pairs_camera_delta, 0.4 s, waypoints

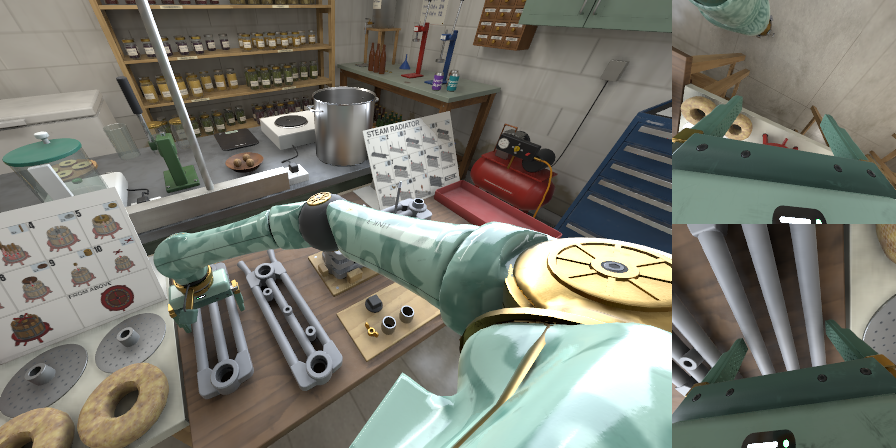R -287 217 617, 0 77 64, -89 30 -35, 110. L -435 363 21, 1 76 65, -69 47 -55, 110. Base. Head -46 40. Camera 580, 0 -76 -65

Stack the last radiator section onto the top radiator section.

R: position x=+0 y=+8 z=+7 rotation rx=+0.3 ry=-0.2 rz=+0.2 | L: position x=+0 y=+0 z=+0 | base forward=+0 left=+0 turn_left=+0.0
